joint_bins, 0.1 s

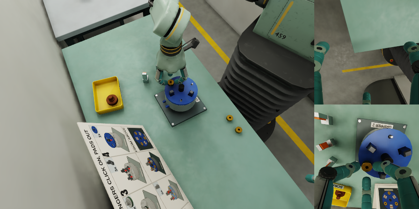R joints 118 46 -110 110 -103 101 162, 457 -234 145, 0 0 -100, 69 73 0, 28, tips 0 -22 147, 19 11 147, -19 11 147. L joints 121 50 -105 95 -111 120 -86, 487 303 217, 0 0 -100, 0 -100 0, 142, tips 0 82 147, 71 -41 147, -71 -41 147. Torso joints 280. Base. Camera 731 3 689, -28 -34 -90, -68 73 -6

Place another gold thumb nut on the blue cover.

130 123 130 130 132 128 106 63 128 128 128 128 128 128 128 128 128 128 128 128 128 128 128 128 255 128 128 128 128 128 128 128 128 128 128 128 128 128
